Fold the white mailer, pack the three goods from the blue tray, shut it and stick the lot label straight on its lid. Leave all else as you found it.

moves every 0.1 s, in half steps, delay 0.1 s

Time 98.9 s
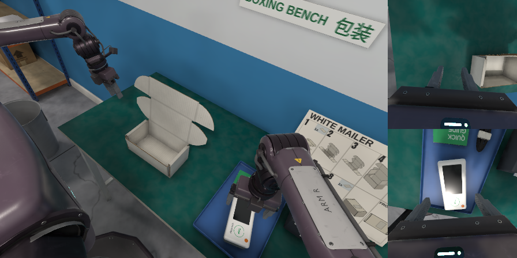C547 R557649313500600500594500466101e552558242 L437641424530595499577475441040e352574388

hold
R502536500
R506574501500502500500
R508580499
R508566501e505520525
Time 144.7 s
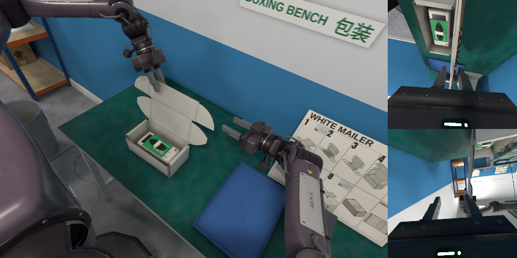C547 R545622375430518569429496430052e551587258 L485615405541582459558512581025e387551398

hold
L498498498500500500493
hold
L498500498500500498496
hold
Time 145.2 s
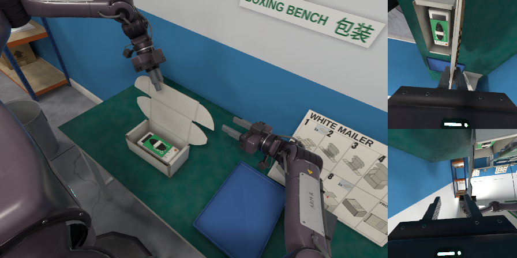C547 R545622375430518569429496430052e551587258 L485615405541582459558512581005e387551398

L498498498500500500497
hold
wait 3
R498498498 L498498498500500500504
R494498501 L496498497502500500500
R465498519 L489496488507500495500
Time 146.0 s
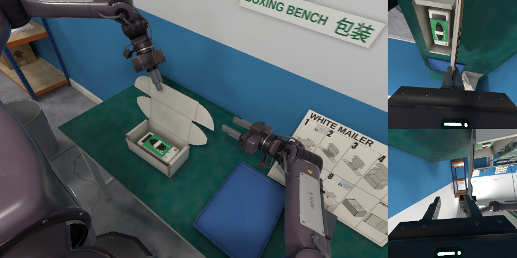C547 R545622375430518569429496430052e551587257 L485615405541581459558512581002e387551398

R437498534 L484496482513500492500
R431496517 L488496486511500493500
R443494490
R453496473 L499498496
R452496469 L501498496
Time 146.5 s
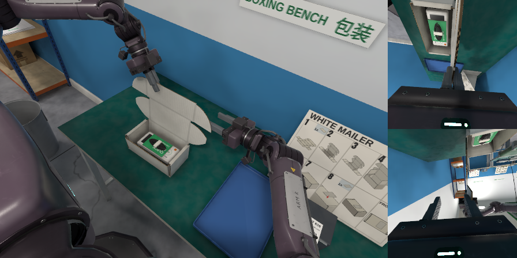C547 R530621378430518569429497430052e551590256 L483614403545582465558503582002e380553397

R446498479
R443498492
R442498508500496500500
R445500519500492500500
R452500528500486500500
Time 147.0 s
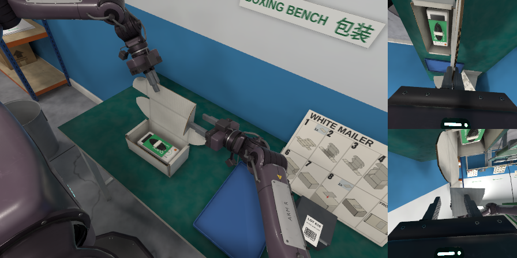C547 R516621376429518568430496428052e550593251 L483614403545582464558504581002e380553397

R455500532502482500500
R461498537502480500500
R467498536500484500500
R481496524500492500500
R493498505
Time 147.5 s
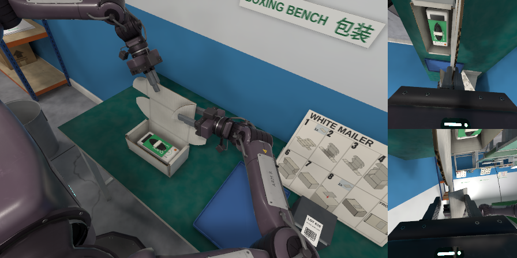C547 R506621386419518556442496418052e548593267 L483614403545582464558504582002e380553397

hold
L499496496500500500500
hold
hold
hold
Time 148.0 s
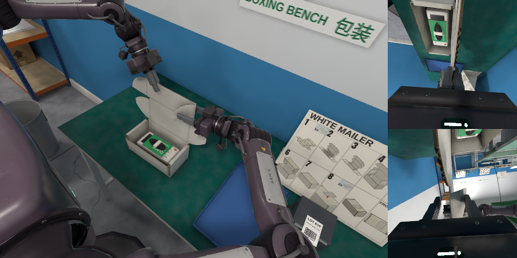C547 R506621386419517556442496418052e548593268 L483614403545582464558504582002e380553397

R501498496
hold
hold
hold
R498498498500500500470
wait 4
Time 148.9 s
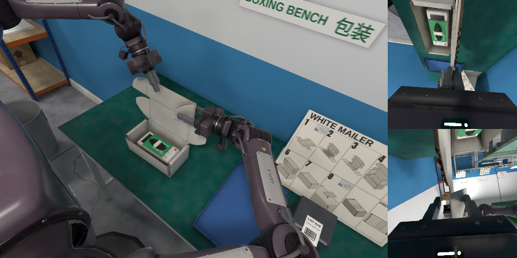C547 R506621386419518556442496418048e548592268 L483614403545582464558504582002e380553397

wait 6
R501498496
hold
hold
R499498496
hold
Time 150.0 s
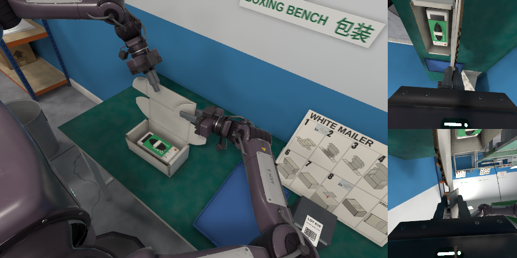C547 R506621386419518556442496418022e548592268 L483614403545582464558504582002e380553397

hold
R500498498500500500530
hold
hold
R499498496
hold
